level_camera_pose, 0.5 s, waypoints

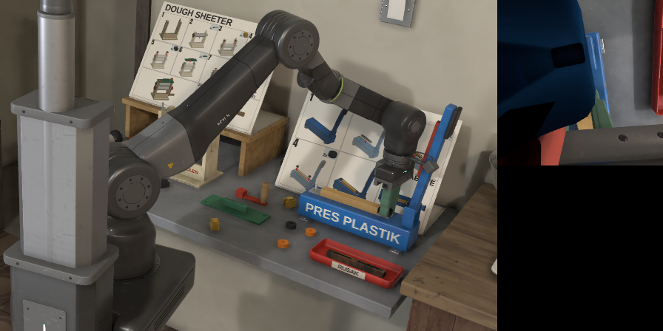R 409 785 1590, 0 100 0, -61 0 -79, 23. Base. Camera 866, 4 40 91, 100 -10 0
R602696648500600500439500421023 B500500500

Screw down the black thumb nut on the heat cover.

R602696648500600500409500458038
